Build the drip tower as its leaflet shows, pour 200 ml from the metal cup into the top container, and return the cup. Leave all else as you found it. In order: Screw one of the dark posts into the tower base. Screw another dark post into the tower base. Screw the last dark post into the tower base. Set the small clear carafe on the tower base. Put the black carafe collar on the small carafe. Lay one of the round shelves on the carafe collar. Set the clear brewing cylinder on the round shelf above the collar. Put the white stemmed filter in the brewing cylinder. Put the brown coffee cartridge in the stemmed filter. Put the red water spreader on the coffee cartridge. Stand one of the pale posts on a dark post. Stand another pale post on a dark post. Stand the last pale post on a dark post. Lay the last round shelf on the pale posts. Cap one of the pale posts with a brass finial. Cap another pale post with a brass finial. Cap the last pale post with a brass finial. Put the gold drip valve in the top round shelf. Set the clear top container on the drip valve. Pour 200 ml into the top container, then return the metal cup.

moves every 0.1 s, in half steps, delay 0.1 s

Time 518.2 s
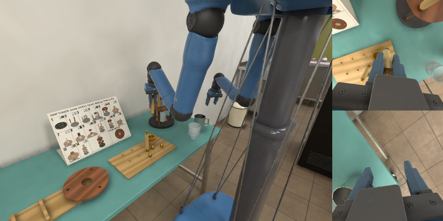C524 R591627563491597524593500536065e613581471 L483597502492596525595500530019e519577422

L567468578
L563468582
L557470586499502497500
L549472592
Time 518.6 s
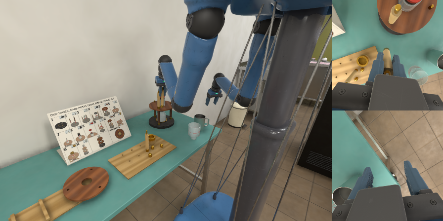C524 R591627563491597524593500536065e613581471 L497591520493597525596500529019e520571437

L543474596498502499500
L537476598498502499500
L535480599498500499500
L530486599496500498500
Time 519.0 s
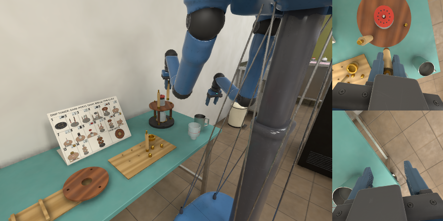C524 R591627563491597524593500536065e613581471 L506586542493597522596500528019e521559456

L526492595496502498500
L518502581
L512514566498500499500
L507524540498500499500
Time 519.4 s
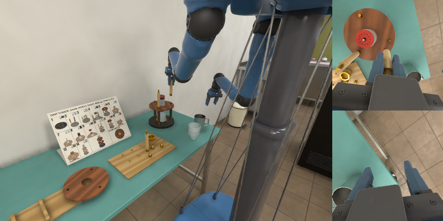C524 R591627563491597524593500536065e613581471 L511587560494598519596500528019e523542471

L501524518
L498518506501500498500
hold
hold
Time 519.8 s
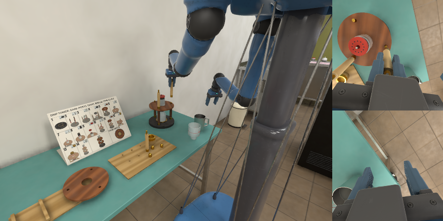C524 R591627563491597524593500536065e613581471 L511590563495598519596500527019e522539473

hold
L498514499
L497528501
L497534501
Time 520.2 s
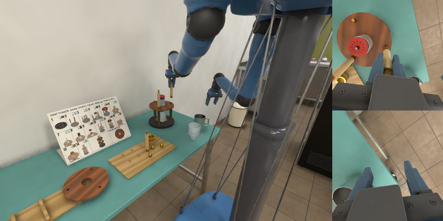C524 R591627563491597524593500536065e613581471 L511594563495598518596500527019e522540473

L498532499
L498528499
L500522500
L500516500
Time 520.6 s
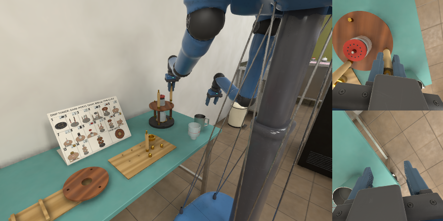C524 R591627563491597524593500536065e613581471 L510600563495598518596500527019e522539473

L503512499
L501510498
L500508500
L500504500
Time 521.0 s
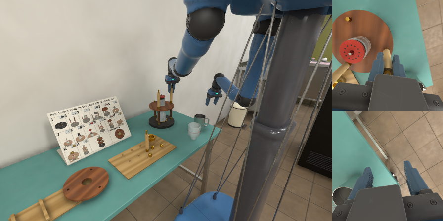C524 R591627563491597524593500536065e613581471 L511603563495598519596499527019e522539473

hold
hold
L500506500
L500510500
L500510500
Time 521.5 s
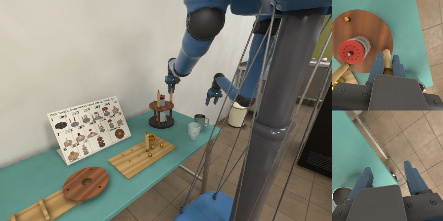C524 R591627563491597524593500536065e613581471 L511604563495598518596499527019e522539473

L500506500500500500518
L498504499
hold
hold
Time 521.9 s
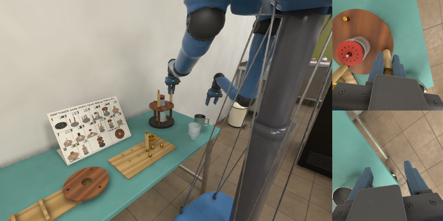C524 R591627563491597524593500536065e613581471 L511605563495598518596499527019e522539473

L500502500
hold
L501494498
L502474494
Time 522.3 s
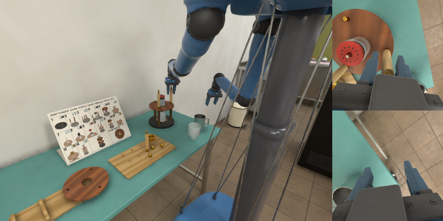C524 R591627563491597524593500536065e613581471 L510605563495598518596499527037e522539473

L504452491
L504430486
L503420482
L502434475502498501500
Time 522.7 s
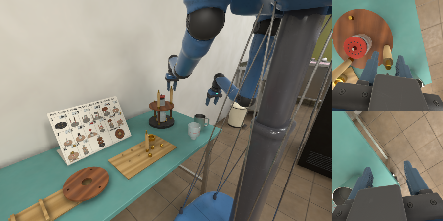C524 R591627563491597524593500536065e613581471 L511593561495598519596499527037e523543470

L498458462504496502507
L492484436506492502500
L485502411507488503500
L480516397507488503500
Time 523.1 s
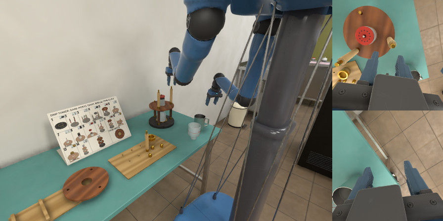C524 R591627563491597524593500536065e613581471 L510586550493597523595500532039e523556459

L478522396507488503500
L475528399507488503500
L473532402506488502500
L471536403505488504500
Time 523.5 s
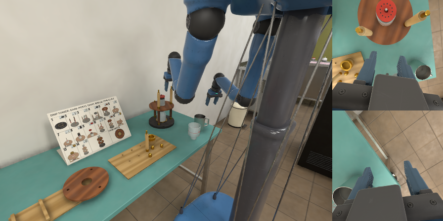C524 R591627563491597524593500536065e613581471 L506590528489595528592499540044e524571438

L465540406507488505500
L463542407507488505500
L461544410507488505500
L461544410507490505500
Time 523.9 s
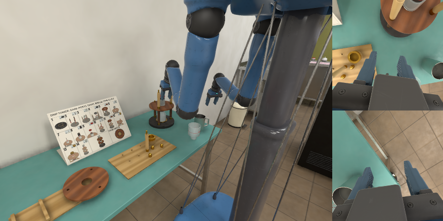C524 R591627563491597524593500536065e613581471 L498599507483593532588500548044e526579415

L461544410507490505500
L463542411507488505500
L466540410507488505500
L467536406507490505500
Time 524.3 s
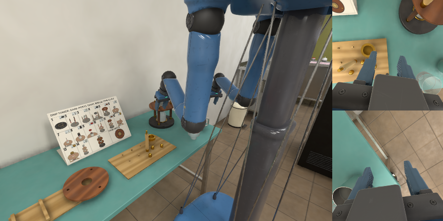C524 R591627563491597524593500536065e613581471 L490609487477591535584500555044e532581393

L468536405507488505500
L470534410507488505500
L473534413506488507500
L477530425506490507500
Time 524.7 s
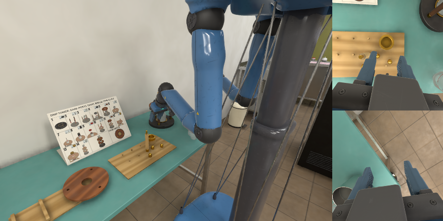C524 R591627563491597524593500536065e613581471 L483616467471588538579499562044e544578376

L480526440506492507500
L483522458505492504500
L487518475503494503500
L492510488
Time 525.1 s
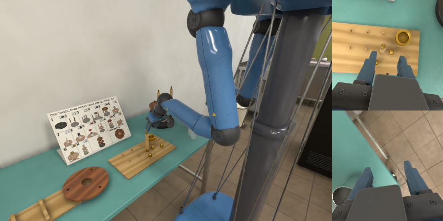C524 R591627563491597524593500536065e613581471 L479622455465585540575499566044e553575372

L497504497500498500500
hold
hold
L492516508
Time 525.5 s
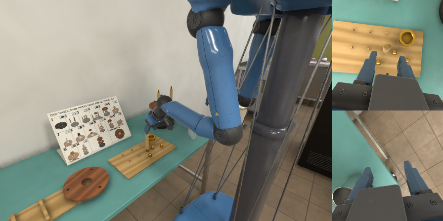C524 R591627563491597524593500536065e613581471 L479623454465585539574500567044e553574372

L484534517
L479548524
L476556527
L479554526
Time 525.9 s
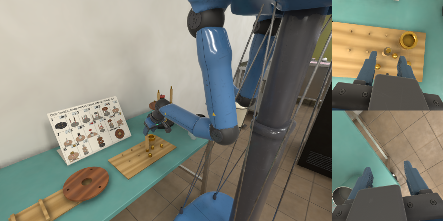C524 R591627563491597524593500536065e613581471 L475631458465585539574500567044e549577377

L483544521
L488532514
L492522510
L496510505
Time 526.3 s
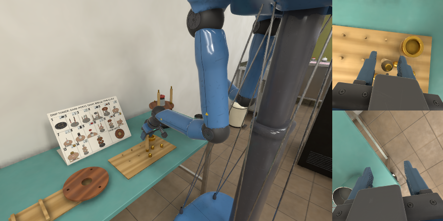C524 R591627563491597524593500536065e613581471 L471640462465585539574500567044e545578381

hold
L500500500
L500500500500500500460
L500500500500500500460
L500498500500500500460
hold
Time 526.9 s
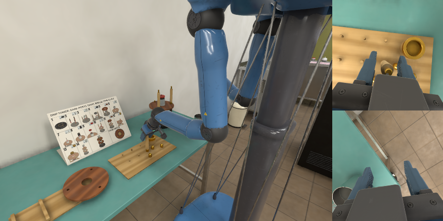C524 R591627563491597524593500536065e613581471 L471641463465585539574500567044e545578381

hold
L500500500500500500470
hold
hold
L500488500
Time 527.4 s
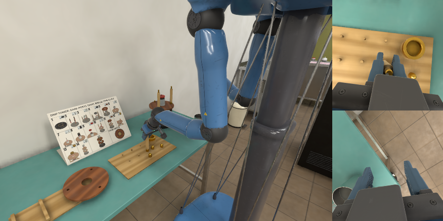C524 R591627563491597524593500536065e613581471 L471641463465585539574500567019e545578381

L500468500
L500442500
L500420500
L501412509500502500500
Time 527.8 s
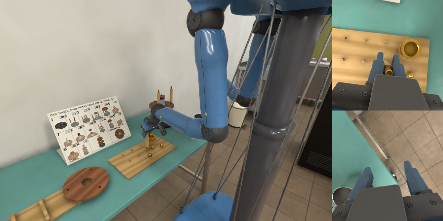C524 R591627563491597524593500536065e613581471 L471632463465585539574500567019e546578380

L500416526500504500500
L499424549500504500500
L499432571500506500500
L499440586500506500500
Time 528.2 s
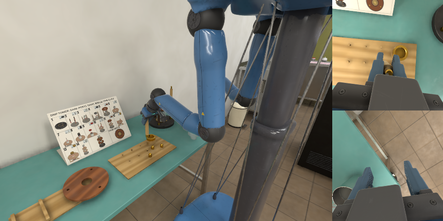C524 R591627563491597524593500536065e613581471 L471614470466585540576500565019e538580387

L499446592500506500500
L499450597500506500500
L499456597500506500500
L498460599500506500500
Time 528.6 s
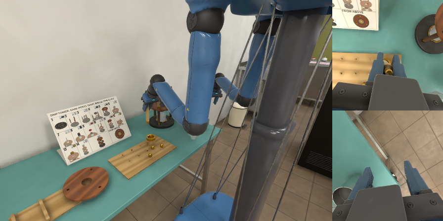C524 R591627563491597524593500536065e613581471 L470603491467585542579500562019e526581404

L495462600500506500500
L494462599502506501500
L490462598503506499500
L489466599501506498500
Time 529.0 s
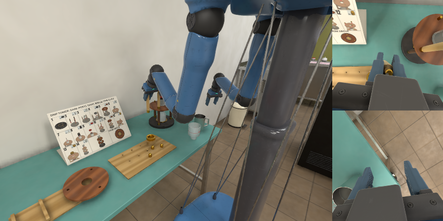C524 R591627563491597524593500536065e613581471 L469594513469585543581500558019e518576424

L489468599500506500500
L495472600502508501500
L505478604502508501500
L514482603500506500500
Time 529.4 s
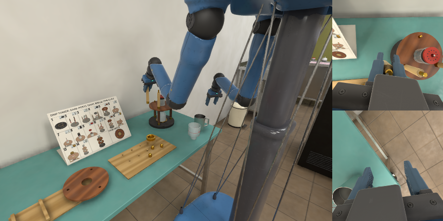C524 R591627563491597524593500536065e613581471 L467588536472585545584500554019e512566443

L521484602500506500500
L526488599502508501500
L527494596502506501500
L528500585502506501500
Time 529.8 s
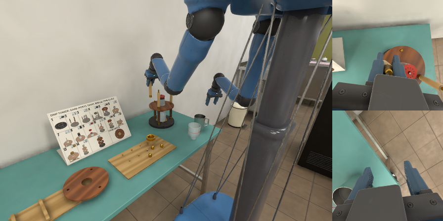C524 R591627563491597524593500536065e613581471 L472585558474585546587500550019e511553460

L527506572502506501500
L520514551500504500500
L511520531501504498500
L505518513
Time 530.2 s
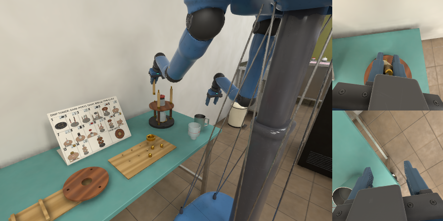C524 R591627563491597524593500536065e613581471 L476587573475585546588500547019e511543469

L501510503
hold
hold
hold
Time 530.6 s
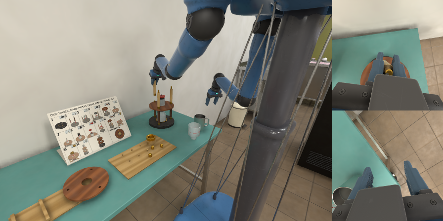C524 R591627563491597524593500536065e613581471 L477589574476585547589499546019e511542469

hold
L501514498
L499528497
L499534497
L498532499
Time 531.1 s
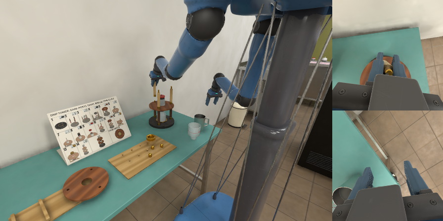C524 R591627563491597524593500536065e613581471 L477593574476585547589499546019e511543469

L500528500
L500522500
L501518498
L501512498
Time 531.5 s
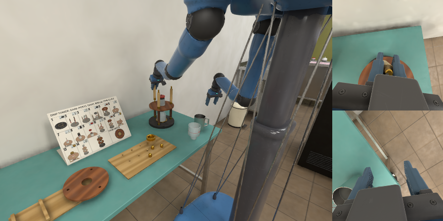C524 R591627563491597524593500536065e613581471 L476600574476585547589499546019e511542469

L500508500
L500506500
L500504500
hold
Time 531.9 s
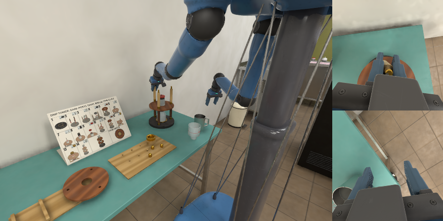C524 R591627563491597524593500536065e613581471 L477602573476585547589499546019e511542469

hold
hold
L500504500
L500510500
L500510500
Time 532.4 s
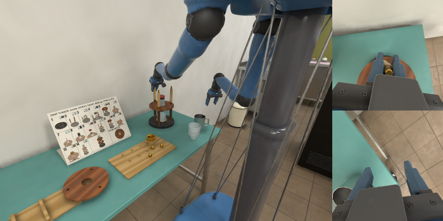C524 R591627563491597524593500536065e613581471 L477603573476585547589499546019e511541469

L500506500500500500518
L500504500
hold
L500502500
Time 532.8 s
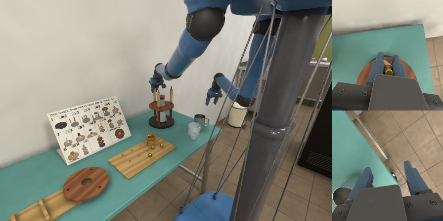C524 R591627563491597524593500536065e613581471 L477604573476585547589499546029e511541470

hold
hold
L501496498
L507478488
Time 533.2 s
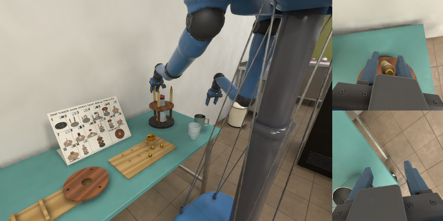C524 R591627563491597524593500536065e613581471 L477604574476585547589499546037e511541470

L512458477
L517438464
L520428456
L515438454498496499500
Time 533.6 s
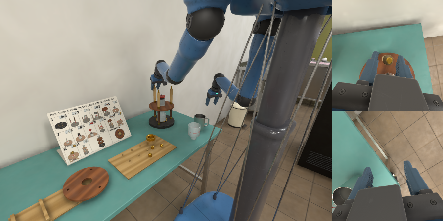C524 R591627563491597524593500536065e613581471 L479594568476585547589499546037e514552462

L502456449496490498540
L481482431493482497540
L459506411491474496540
L449520403492472494540
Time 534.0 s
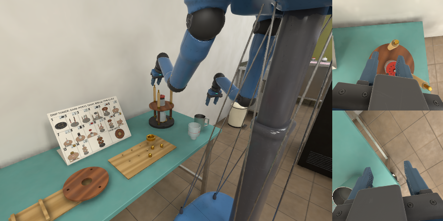C524 R591627563491597524593500536065e613581471 L478586554473587542584500555037e514559454

L450524401492472492540
L451524400492474492540
L451526400492474494533
L452528402492474494500
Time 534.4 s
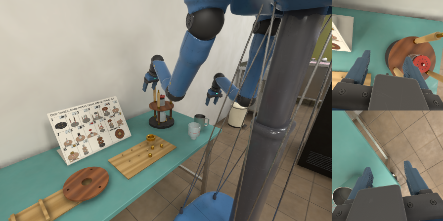C524 R591627563491597524593500536065e613581471 L467591532470590532571499570083e512567443

L455532404492474492500
L458534403492474492500
L459534401492476492500
L463536402494476493500
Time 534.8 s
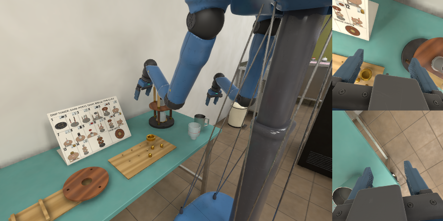C524 R591627563491597524593500536065e613581471 L458598511470593521556500583094e511572431

L464538403494476493500
L466538404495476491500
L468540405497476492500
L471542403497476492500
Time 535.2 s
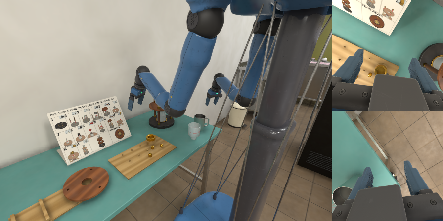C524 R591627563491597524593500536065e613581471 L450606489473595513540499592094e512576420

L473542404497478492500
L473542404497478492500
L473540404496478494500
L471540403496478494500
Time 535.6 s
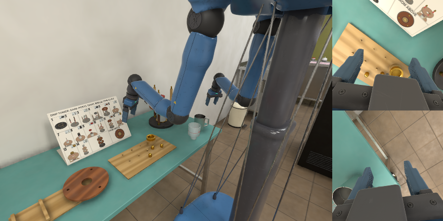C524 R591627563491597524593500536065e613581471 L444616468477597506524499597094e515579411

L471538403497478492500
L471538403499478493500
L470538405499480493500
L471536403499480493500
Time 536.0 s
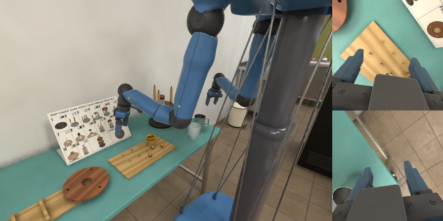C524 R591627563491597524593500536065e613581471 L438625447482598502507499600094e516579405

L468534405499480493500
L468532405499480493500
L465532406499480493500
L465532406500482494500
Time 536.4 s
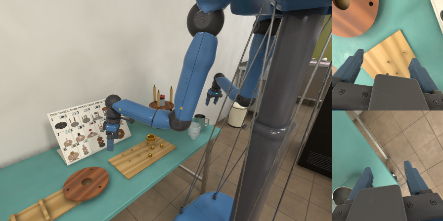C524 R591627563491597524593500536065e613581471 L431633425488599500492500600094e513579402

L465532406500482494500
L465532406500480494500
L464530405500480494500
L464530409500482496500
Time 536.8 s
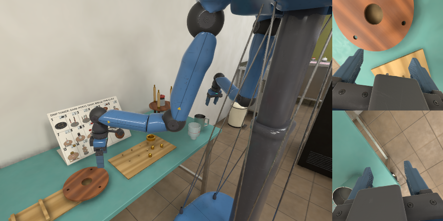C524 R591627563491597524593500536065e613581471 L424640404494600500477499597094e505577398

L466530415500484496500
L472528426500486496500
L477524441500488496500
L483520458500488496500
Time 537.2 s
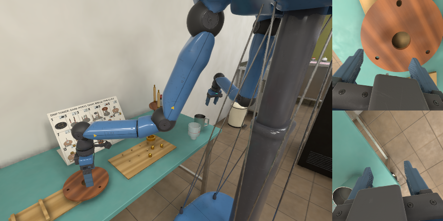C524 R591627563491597524593500536065e613581471 L417647386498600500466500594094e496574393

L487516473501490498500
L495508487500496500500
hold
hold
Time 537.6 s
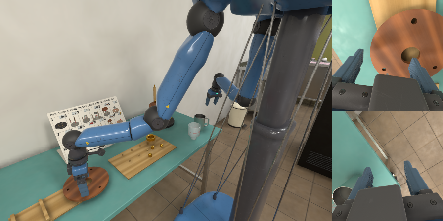C524 R591627563491597524593500536065e613581471 L415650381500600500461500592094e492572392

hold
L500514500
L500530500
L499536502
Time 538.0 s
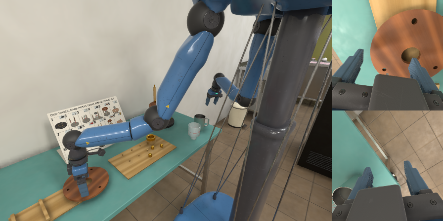C524 R591627563491597524593500536065e613581471 L415652381500600500461500592094e491572392

L499534502
L500528500
L500518500
L500510500
